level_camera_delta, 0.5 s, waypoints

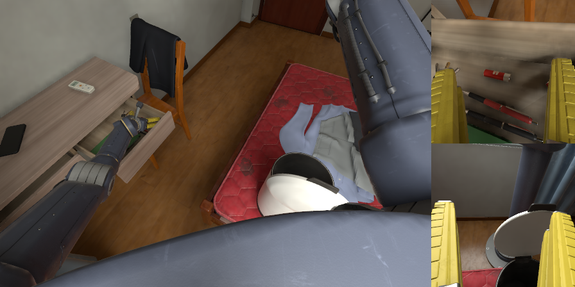R 433 408 212, -59 23 -78, -80 1 60, 110. L -377 803 691, 1 62 79, 97 18 -15, 110. Camera 848, 0 84 55, 100 0 0

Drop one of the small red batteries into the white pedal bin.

L501503500500500500499
